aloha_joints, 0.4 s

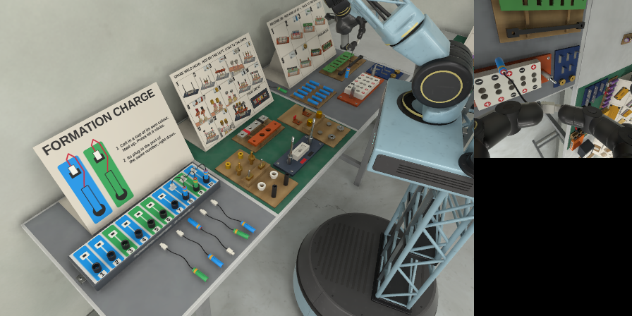R joints 2 53 -61 119 16 26 51, 312 -548 211, -42 -44 -79, -27 -77 58, 16, tips 0 -23 158, 30 101 173, 0 16 161, -30 100 173. Torso joints 580. Base. Camera 245 956 915, 27 -66 -70, -92 -38 1
[0.042, 0.925, -1.070, 2.074, 0.279, 0.449, 0.895, 0.10, 0.000, -0.023, 0.158, 0.030, 0.101, 0.173, 0.000, 0.016, 0.161, -0.030, 0.100, 0.173, 0.580, 0.000, 0.000, 0.000]

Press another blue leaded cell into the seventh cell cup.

[0.042, 0.924, -1.070, 2.074, 0.278, 0.450, 0.895, 0.01, 0.000, -0.019, 0.156, 0.030, 0.101, 0.174, 0.000, 0.009, 0.157, -0.030, 0.100, 0.173, 0.580, 0.000, 0.000, 0.000]
